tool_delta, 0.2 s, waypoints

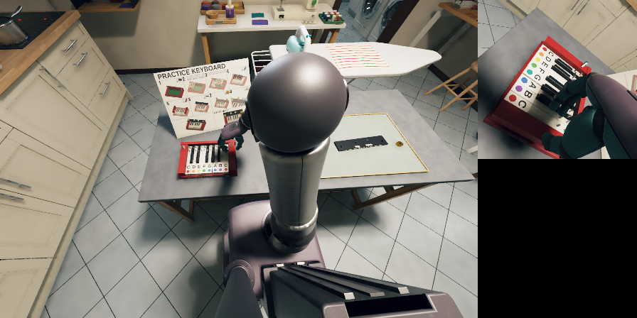R -29 556 373, 0 100 -3, -100 0 -6, 31, tips 15 23 124, 24 69 125, 6 70 125, -10 41 62, -22 40 56. Base. Head -4 60. Camera 666, 0 87 50, 100 0 0

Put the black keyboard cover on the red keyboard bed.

R500500496500500500500t500500500i500500500m500500500r500500502l500499502
